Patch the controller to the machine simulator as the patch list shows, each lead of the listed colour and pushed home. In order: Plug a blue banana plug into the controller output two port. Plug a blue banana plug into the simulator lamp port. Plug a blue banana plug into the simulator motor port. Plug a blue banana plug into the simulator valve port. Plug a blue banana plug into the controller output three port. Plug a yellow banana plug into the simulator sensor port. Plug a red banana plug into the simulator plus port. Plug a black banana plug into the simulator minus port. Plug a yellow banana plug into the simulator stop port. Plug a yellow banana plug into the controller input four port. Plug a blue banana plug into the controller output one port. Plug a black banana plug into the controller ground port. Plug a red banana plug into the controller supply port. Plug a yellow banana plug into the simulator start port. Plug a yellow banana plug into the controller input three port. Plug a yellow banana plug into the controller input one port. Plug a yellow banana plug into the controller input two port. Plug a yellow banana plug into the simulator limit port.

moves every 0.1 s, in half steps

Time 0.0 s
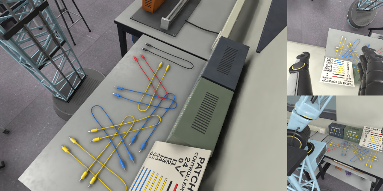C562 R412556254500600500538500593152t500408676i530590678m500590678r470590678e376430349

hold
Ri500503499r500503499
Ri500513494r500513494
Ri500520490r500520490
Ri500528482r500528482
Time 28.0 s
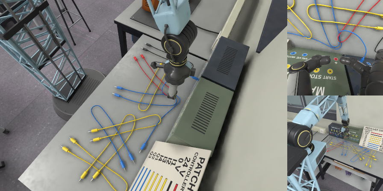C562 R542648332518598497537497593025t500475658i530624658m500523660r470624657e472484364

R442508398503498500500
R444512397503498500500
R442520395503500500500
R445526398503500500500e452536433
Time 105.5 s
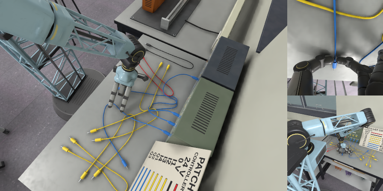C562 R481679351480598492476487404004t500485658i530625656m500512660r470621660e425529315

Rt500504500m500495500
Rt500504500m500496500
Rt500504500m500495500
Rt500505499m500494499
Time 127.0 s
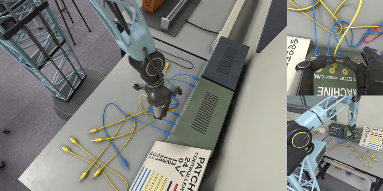C562 R531651312534593486540499592000t500488659i530594676m500506661r470595677e451487338

Re501500502
Re500500500
Re500500500
Re500500500
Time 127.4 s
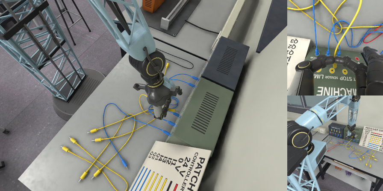C562 R531651312534593486540499592000t500488659i530594676m500506661r470595677e451487339

hold
hold
hold
hold
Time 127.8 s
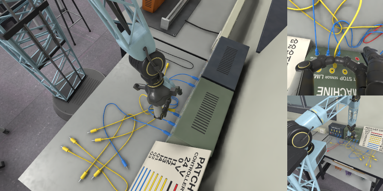C562 R531651312534593486540500592000t500488659i530594676m500506661r470595677e451487339

hold
R501500494
R501500489
R499502486
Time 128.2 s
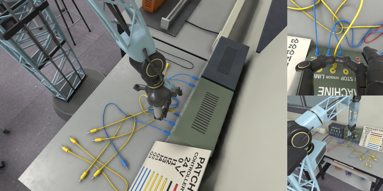C562 R531652311534593485540500592000t500488659i530594676m500506661r470595677e450488337

R500500487
R501498492
hold
hold
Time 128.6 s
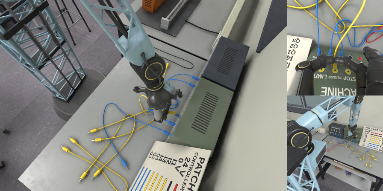C562 R531652309534593486540499592000t500488659i530594676m500506661r470595677e447490334

hold
hold
R500500500
hold
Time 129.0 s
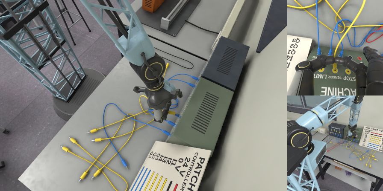C562 R531652309534593486540499592000t500488659i530594676m500506661r470595677e447490334

hold
hold
R502500499
R504500499
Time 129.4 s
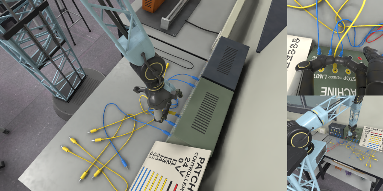C562 R532652309534593486540500592000t500488659i530594676m500506661r470595677e447490334

R506500498
R508502497
R509502498
R507498499
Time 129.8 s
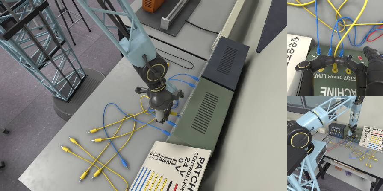C562 R533652308534593486540499592000t500488659i530594676m500506661r470595677e447492333

R505492503
R505490506
R508490507
R509492505
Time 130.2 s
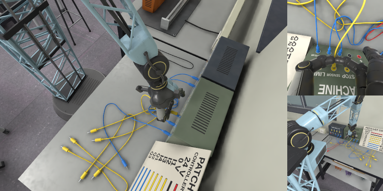C562 R534650309534593486540500592000t500488659i530594676m500506661r470595677e447490334

R508492507
R508494504
R512496498
R513498494
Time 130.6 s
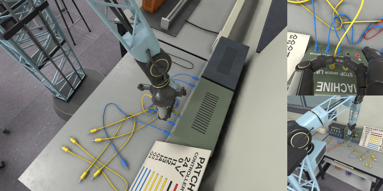C562 R536649310534593486540500592000t500488659i530594676m500506661r470595677e447490334

R512500493
R512500493
R515498493
R518498491
